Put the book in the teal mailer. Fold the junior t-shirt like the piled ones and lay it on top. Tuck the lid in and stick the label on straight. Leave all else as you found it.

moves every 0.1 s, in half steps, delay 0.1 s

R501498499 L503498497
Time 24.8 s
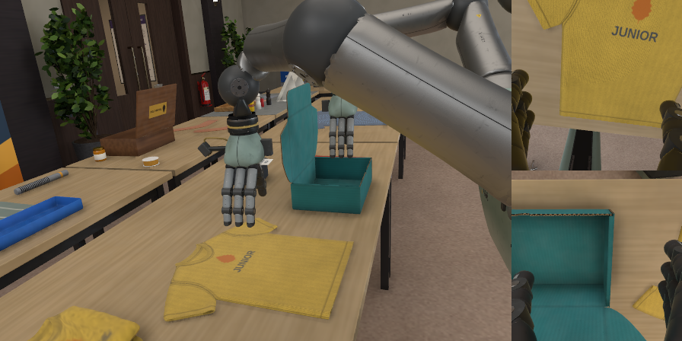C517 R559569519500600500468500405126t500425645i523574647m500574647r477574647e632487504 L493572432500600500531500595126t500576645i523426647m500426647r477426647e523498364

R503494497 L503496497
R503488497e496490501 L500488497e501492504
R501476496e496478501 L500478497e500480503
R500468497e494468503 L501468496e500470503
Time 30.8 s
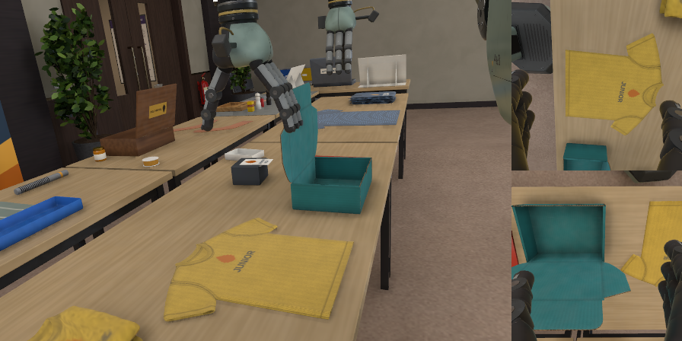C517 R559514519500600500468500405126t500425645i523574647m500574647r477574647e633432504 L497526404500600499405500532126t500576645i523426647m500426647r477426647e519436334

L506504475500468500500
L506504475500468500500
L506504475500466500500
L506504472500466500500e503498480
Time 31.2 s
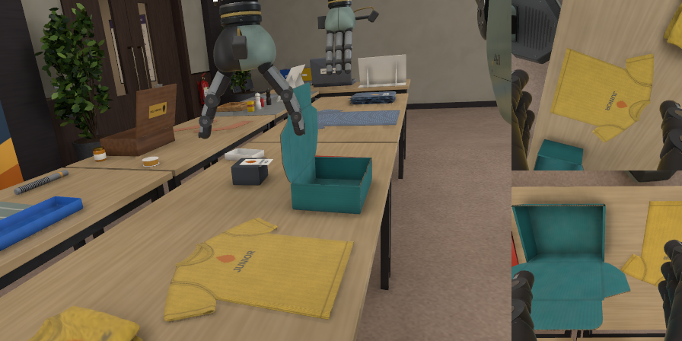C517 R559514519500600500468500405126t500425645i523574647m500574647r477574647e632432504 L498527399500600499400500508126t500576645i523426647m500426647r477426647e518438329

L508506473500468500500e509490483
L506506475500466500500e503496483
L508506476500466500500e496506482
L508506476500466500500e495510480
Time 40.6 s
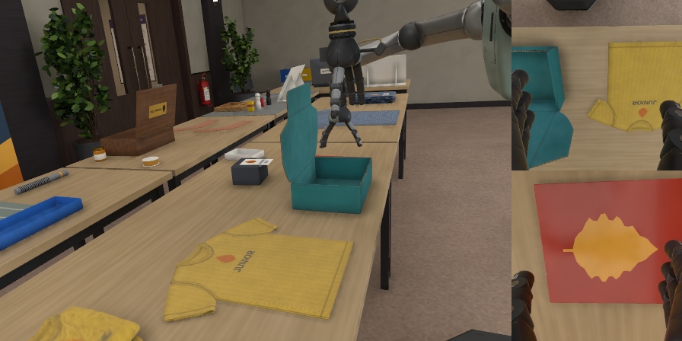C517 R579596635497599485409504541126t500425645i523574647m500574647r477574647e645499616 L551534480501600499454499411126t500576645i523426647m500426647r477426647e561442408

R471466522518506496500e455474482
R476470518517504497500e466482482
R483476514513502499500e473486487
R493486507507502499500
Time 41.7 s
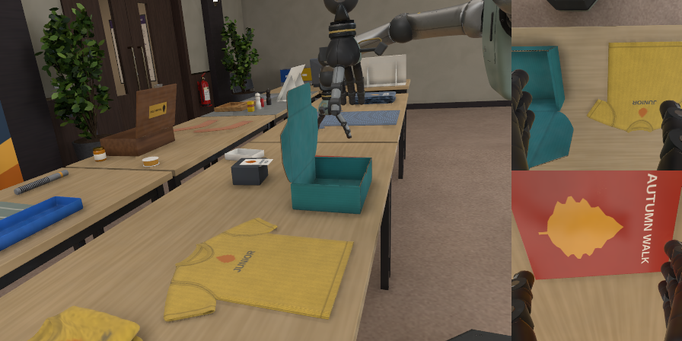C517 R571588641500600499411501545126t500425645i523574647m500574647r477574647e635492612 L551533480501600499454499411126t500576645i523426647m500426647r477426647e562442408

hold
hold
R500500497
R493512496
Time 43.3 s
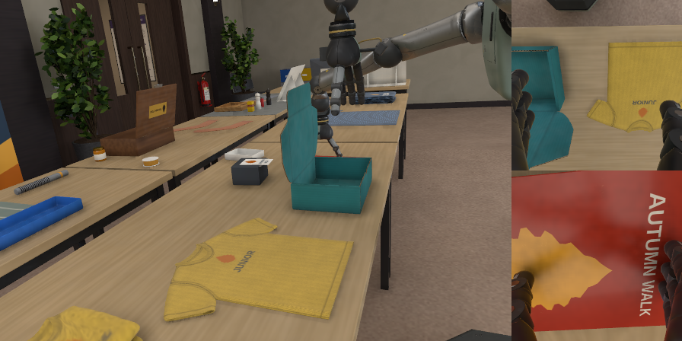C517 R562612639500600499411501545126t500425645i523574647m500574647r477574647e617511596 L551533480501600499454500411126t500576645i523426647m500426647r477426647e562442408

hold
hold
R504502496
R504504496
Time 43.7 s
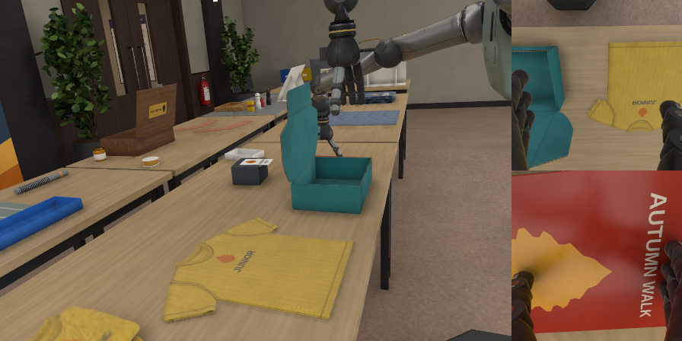C517 R562613639500600500411500545126t500424645i523574647m500574647r477574647e617511596 L551533479501600499454500411126t500576645i523426647m500426647r477426647e562442408

R513506493
R521506488
R536506482499498499500
R547504480
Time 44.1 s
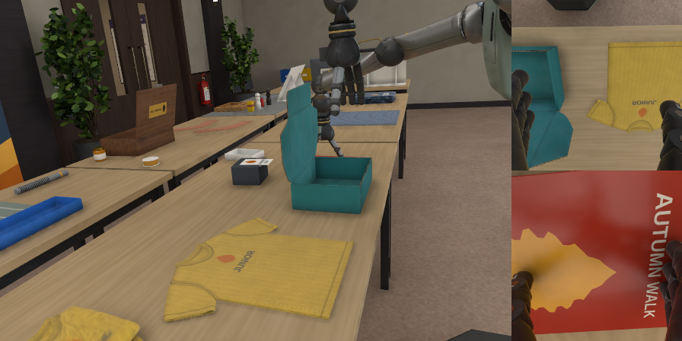C517 R564613638500600500411500545126t500424645i523575646m500575646r477575646e620510599 L551534479501600499454500411126t500576645i523426647m500426647r477426647e561442408

R553504480500498500500
R553506480500498500500i500498501m500498501r500498501
R548504481r500497501
R546504484499498499500i500497501m500497501
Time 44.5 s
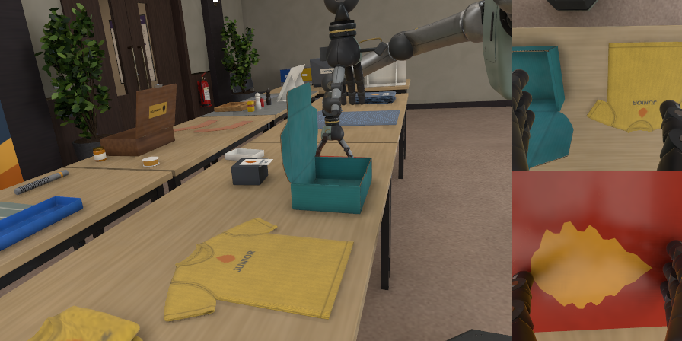C517 R573613634500600500410500543126t500424645i523575646m500575646r477575646e634507610 L552533480501600499454500411126t500576645i523426647m500426647r477426647e561442408

R546506484
R547506482500498500500
R548506481
R548506481499498499500r500498501e534494515
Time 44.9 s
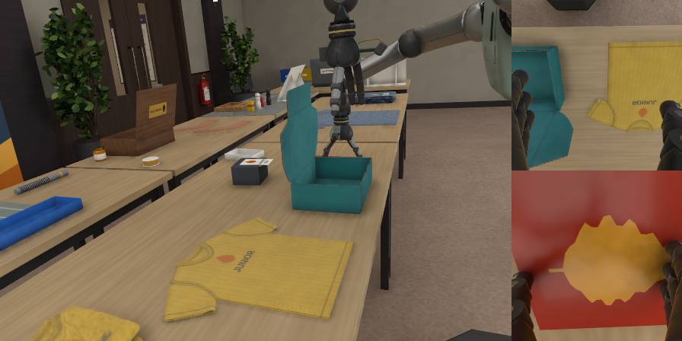C517 R581613631500600500409499542126t500424645i523574646m500574646r477574646e644505615 L551534479501600499454500411126t500576645i523426647m500426647r477426647e561442408

R548506481499496499500i500498501m500498501
R548506481
R547504480500498497500r500496502
R549502478i500496502m500496502
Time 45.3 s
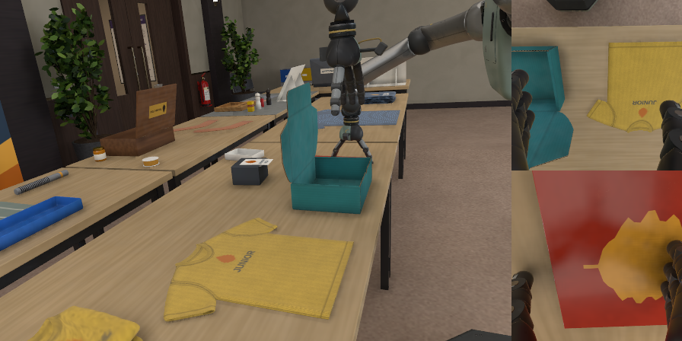C517 R590613628499600500409499541126t500424645i523576646m500576646r477576646e654504619 L551533480501600499454500411126t500576645i523426647m500426647r477426647e561442408

R547502477499498496500r500495502
R546502478i500496502m500496502
R546502481497498497500
R546502481i500496501m500496501
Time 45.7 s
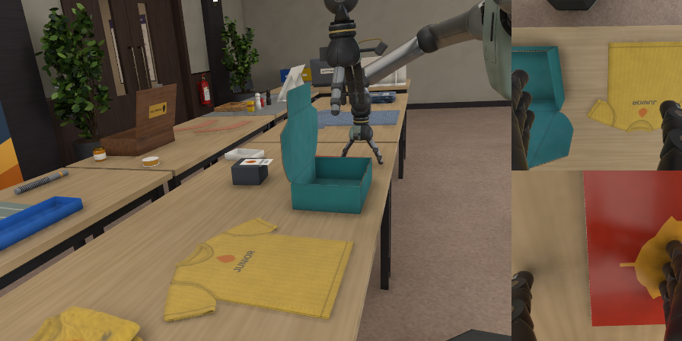C517 R599613624499600501408499540126t500424645i523575647m500575647r477574647e662503621 L551533480501600499454500411126t500576645i523426647m500426647r477426647e561442408

R540502484499498496500m500496501
R531504486
R519504490
hold
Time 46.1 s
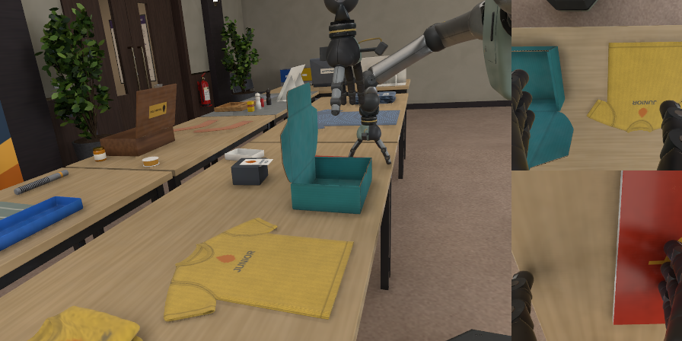C517 R605613621499600500408499539126t500424645i523573647m500573647r477574647e669503622 L551533480501600499454500411126t500576645i523426647m500426647r477426647e561442408

hold
R500488500
R490472504i500498501
R467460512497500494500i500500501m500500501r500499500e458484496
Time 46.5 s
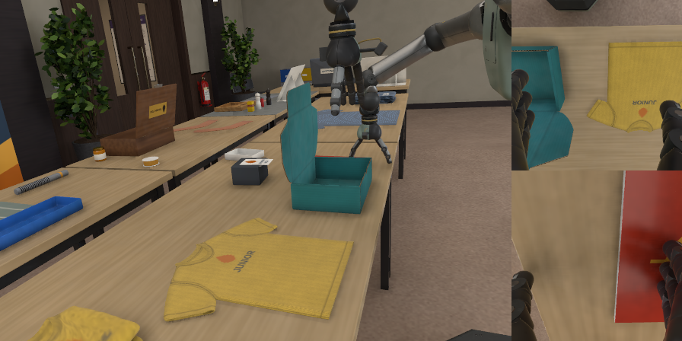C517 R605612621500600500408500539126t500424645i523572647m500572647r477572648e669502622 L551534480501600499454499411126t500576645i523426647m500426647r477426647e561442408

R452458519497502494500i500502499m500502499r500502499
R436470526499502493500i500502499m500502499r500503499
R429484527500504494500m500502499
R425490528499504496500
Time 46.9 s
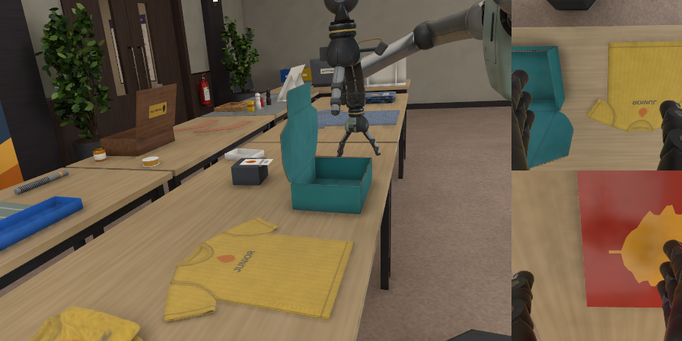C517 R593605626504600498408504540126t500424645i523573647m500573647r477573647e659500620 L551533480500600499454499411126t500576645i523426647m500426647r477426647e561442408

R426490533499504496500
R430488534499504496500
R433490534499506496500e384504437
R444492526e397502436
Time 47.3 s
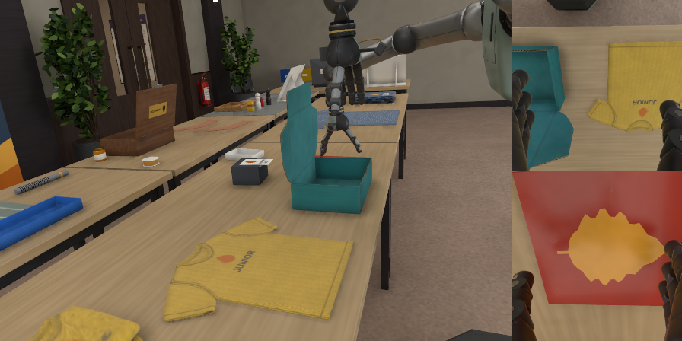C517 R577603634507600496410508543126t500425645i523574647m500574647r477574647e638502613 L551533480500600499454499411126t500576645i523426647m500426647r477426647e562442408

R456490518501502499500
R480494508
R497496500
hold
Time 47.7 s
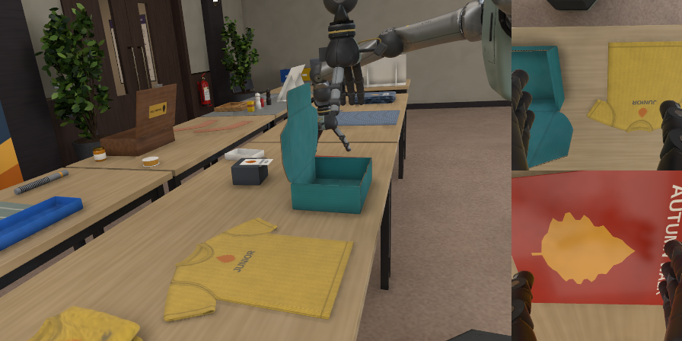C517 R569602637509600495411510544126t500424645i523574647m500574647r477574647e621503602 L551534479501600499454500411126t500576645i523426647m500426647r477426647e562442408

hold
hold
hold
B503500500
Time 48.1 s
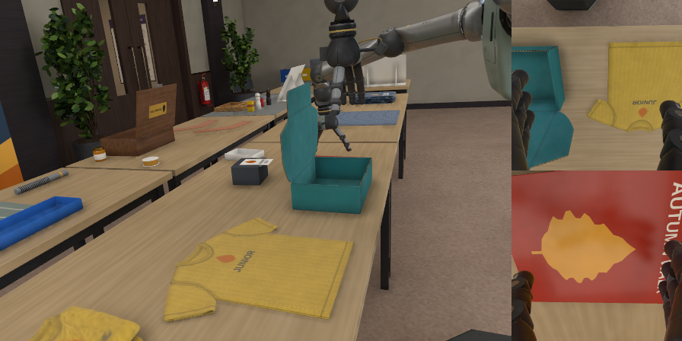C517 R570602637508600496411509544126t500424645i523574647m500574647r477574647e622503602 L551533480501600499454499411126t500576645i523426647m500426647r477426647e562442408

B513500500
B525500500
B534500500
B535500500
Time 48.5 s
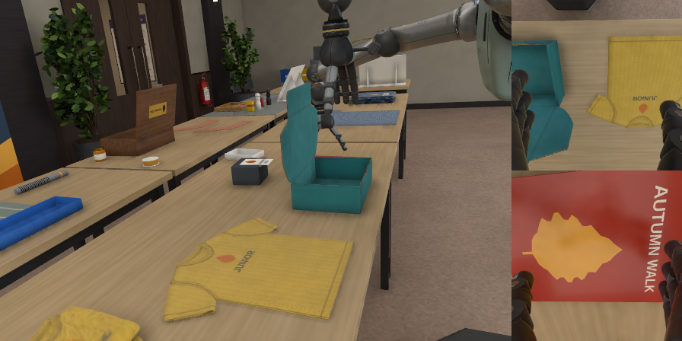C517 R564602640508600496411509544126t500424645i523574647m500574647r477574647e616503604 L546533482500600499454499411126t500576645i523426647m500426647r477426647e557442410

B530500500
B519500500
hold
hold
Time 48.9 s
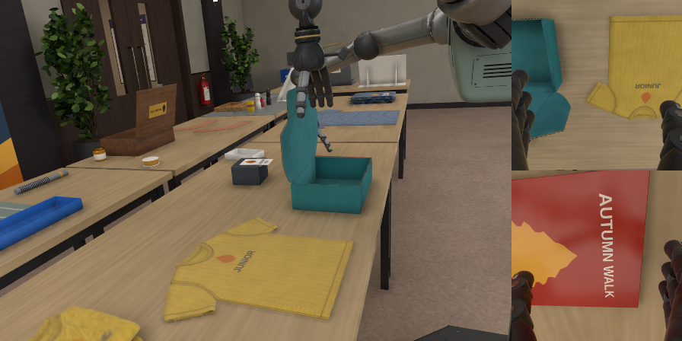C517 R552603645509599496411510544126t500424645i523574647m500574647r477574647e605502609 L533534487501600499454500411126t500576645i523426647m500426647r477426647e545442415

hold
hold
hold
hold
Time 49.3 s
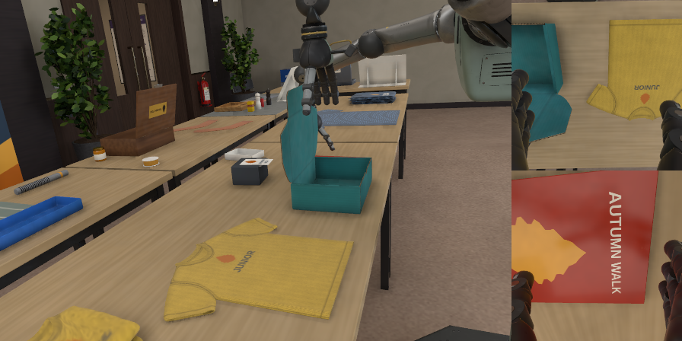C517 R554602644508600496411509544126t500424645i523574647m500574647r477574647e606503609 L536533486500600499454499411126t500576645i523426647m500426647r477426647e546442415

hold
hold
hold
hold
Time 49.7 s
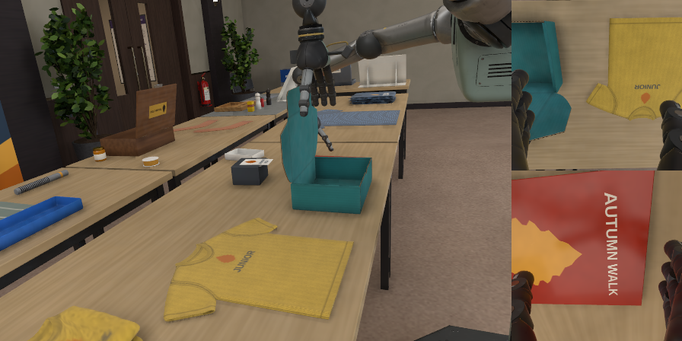C517 R553602644508600496411509544126t500424645i523574647m500574647r477574647e605503609 L535533487501600499454499411126t500576645i523426647m500426647r477426647e545442415

R499512496
R494528497
R496534499
R497530500
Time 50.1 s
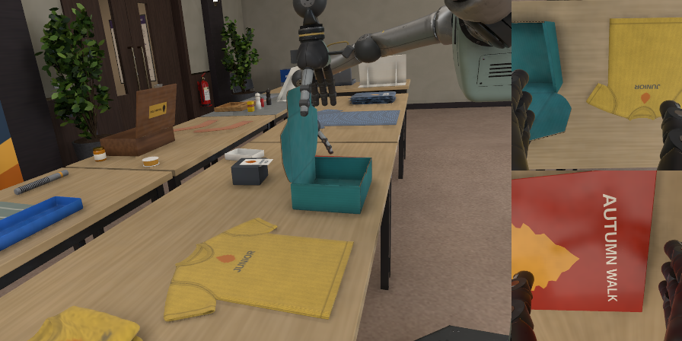C517 R552606644509600495411510544126t500424645i523574647m500574647r477574647e603506606 L535534487501600499454499411126t500576645i523426647m500426647r477426647e545442415

R500528497501500501500
R504524496
R516518493500502500500
R523506489e528490532
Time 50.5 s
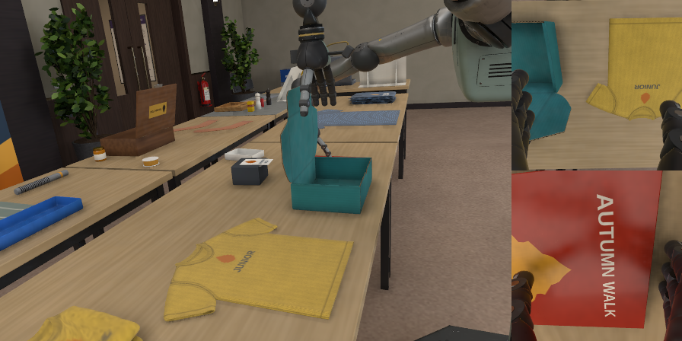C517 R552613645508600496411509544126t500424645i523574647m500574647r477574647e598513600 L535533486501600499454500411126t500576645i523426647m500426647r477426647e545442415

R533498485500500500500e554472562
R541498482500498500500
R546498478500498500500
R543496475500498500500m500498501
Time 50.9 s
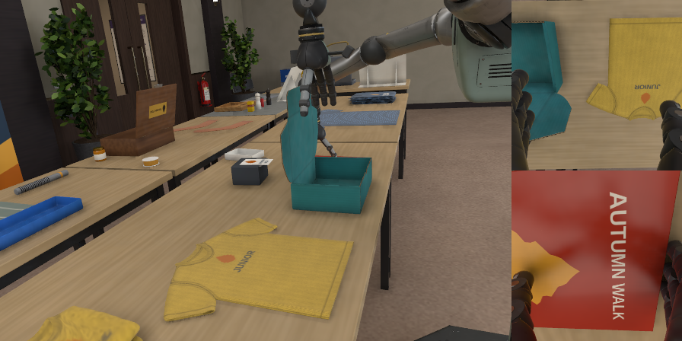C517 R558613642508600496411509544126t500424645i523575646m500575646r477575646e609508611 L535533487501600499454500411126t500576645i523426647m500426647r477426647e545442415

R541494477r500498501
R540496481500498500500i500498501
R541498482r500499500
R541498482497498500500i500499500
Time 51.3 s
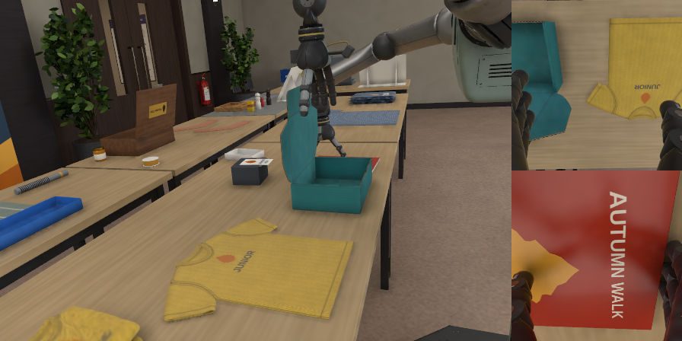C517 R567613638508600497410509543126t500424645i523575646m500574647r477574647e622505620 L535533487501600499454500411126t500576645i523426647m500426647r477426647e545442415

R543498481i500499500
R543498481500498500500
R539498480m500498500
R537500481500498500500i500499501
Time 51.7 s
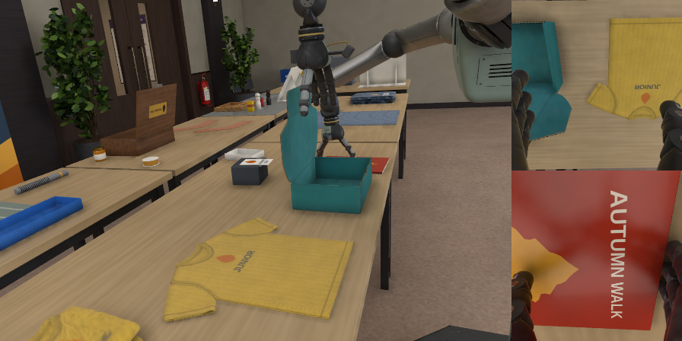C517 R576613634508600496410509542126t500424645i523574646m500574647r477574646e632504624 L535533487501600499454500411126t500576645i523426647m500426647r477426647e545442415

R539500482
R541498482499498499500m500499500e525490509
R544498482e532492508
R543498484500498500500e535502508
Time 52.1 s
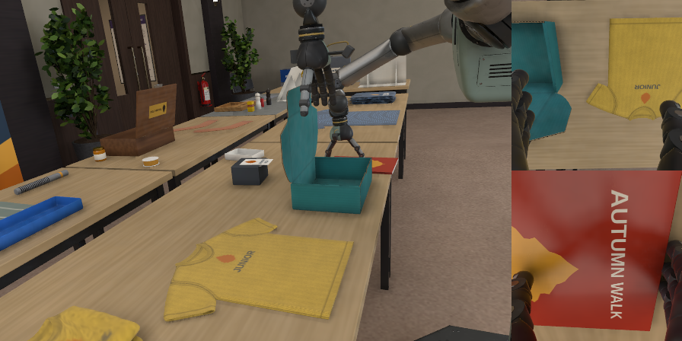C517 R584613631508600496409509541126t500424645i523575646m500574646r477574646e640503627 L535533487501600499454499411126t500576645i523426647m500426647r477426647e545442415

R541498482500498500500
R540498481500498500500i500498500
R539498482500498500500m500499501
R536498482
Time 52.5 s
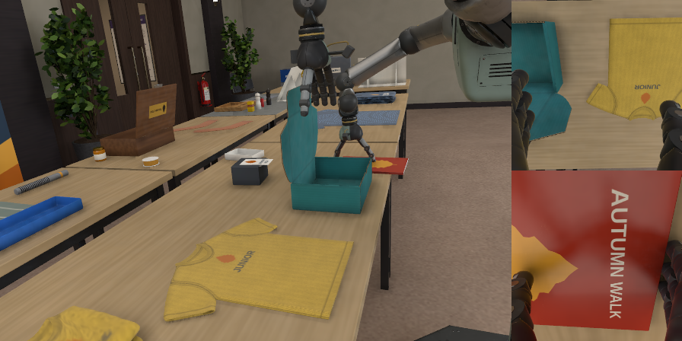C517 R593613627508600497408508539126t500424645i523574646m500573646r477574646e651503628 L535533487501600499454499411126t500576645i523426647m500426647r477426647e545442415

R530496485499498499500i500498501m500500501
R523496486
R513498490
hold
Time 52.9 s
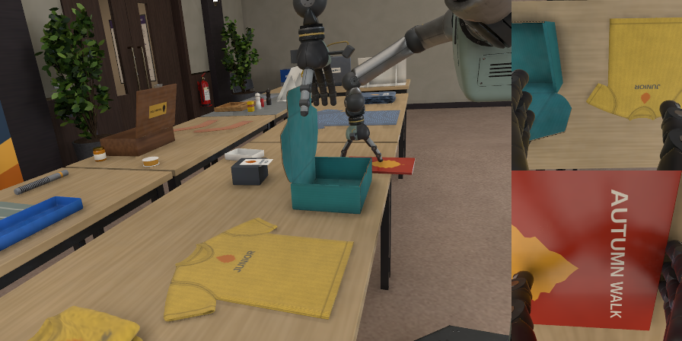C517 R598613625508600496408509538126t500424645i523574646m500574647r477574646e654502629 L535533487501600499454499411126t500576645i523426647m500426647r477426647e545442415

Rm500500499
hold
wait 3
R500498500
Rm500500501
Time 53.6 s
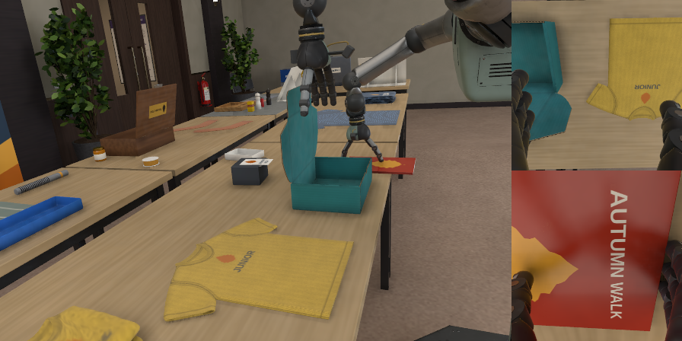C517 R598613624508600496408509539126t500424645i523574646m500574646r477574646e655502629 L535533487501600499454499411126t500576645i523426647m500426647r477426647e545442415

hold
hold
R501478499503500503500m500499500
R501460499504500507500
